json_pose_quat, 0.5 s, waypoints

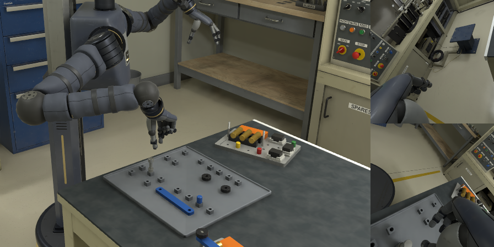R 248 -391 115, 2 -1 -100, 39 92 0, 14, tips 15 26 124, 15 67 126, 7 43 74, -10 40 66, -21 39 59. L 422 293 256, 0 0 -100, -100 0 0, 96, tips 15 12 123, 21 -106 124, 4 -106 125, -12 -107 122, -28 -104 102. Base. Camera 275 -1794 802, 4 91 -41, 100 -3 3
{"right": {"position": [0.248, -0.391, 0.115], "rotation": [0.012, 0.201, 0.980, -0.003], "gripper": 0.014, "thumb": [0.015, 0.026, 0.124], "index": [0.015, 0.067, 0.126], "middle": [0.007, 0.043, 0.074], "ring": [-0.010, 0.040, 0.066], "little": [-0.021, 0.039, 0.059]}, "left": {"position": [0.422, 0.293, 0.256], "rotation": [0.001, 0.707, -0.707, 0.000], "gripper": 0.096, "thumb": [0.015, 0.012, 0.123], "index": [0.021, -0.106, 0.124], "middle": [0.004, -0.106, 0.125], "ring": [-0.012, -0.107, 0.122], "little": [-0.028, -0.104, 0.102]}, "base": [0.000, 0.000, 0.000]}

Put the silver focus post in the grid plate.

{"right": {"position": [0.228, -0.405, 0.092], "rotation": [0.001, 0.177, 0.984, -0.001], "middle": [0.006, 0.043, 0.074], "ring": [-0.010, 0.040, 0.065]}, "left": {"position": [0.423, 0.293, 0.256]}}
